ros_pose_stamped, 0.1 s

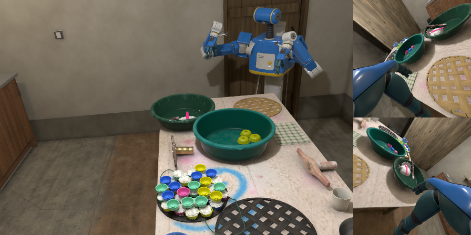R 556 -253 320, 0 0 -100, 100 0 0, 96, tips 15 -12 123, 21 106 124, 4 106 125. L 566 267 278, 0 0 -100, -100 0 0, 96, tips 15 12 123, 21 -106 124, 4 -106 125. Base. Camera 2581 923 1007, -70 -55 -45, -58 81 -8
right_pose: {position: {x: 0.5565, y: -0.2528, z: 0.3198}, orientation: {x: -0.707, y: -0.707, z: 0.001, w: 0.001}}
right_gripper: {position: 0.0960}
right_thumb: {thumb_x: 0.0150, thumb_y: -0.0120, thumb_z: 0.1231}
right_index: {index_x: 0.0212, index_y: 0.1056, index_z: 0.1243}
right_middle: {middle_x: 0.0040, middle_y: 0.1063, middle_z: 0.1253}
left_pose: {position: {x: 0.5662, y: 0.2674, z: 0.2782}, orientation: {x: -0.707, y: 0.707, z: 0.000, w: 0.000}}
left_gripper: {position: 0.0960}
left_thumb: {thumb_x: 0.0151, thumb_y: 0.0120, thumb_z: 0.1231}
left_index: {index_x: 0.0212, index_y: -0.1057, index_z: 0.1242}
left_middle: {middle_x: 0.0041, middle_y: -0.1062, middle_z: 0.1253}
base: {forward: 0.0000, left: 0.0000, turn_left: 0.000}

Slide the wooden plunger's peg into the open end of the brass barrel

right_pose: {position: {x: 0.5578, y: -0.2504, z: 0.3195}, orientation: {x: -0.707, y: -0.707, z: 0.002, w: 0.000}}
left_pose: {position: {x: 0.5676, y: 0.2697, z: 0.2768}, orientation: {x: -0.707, y: 0.707, z: 0.000, w: 0.000}}
base: {forward: 0.0021, left: -0.0660, turn_left: 0.078}
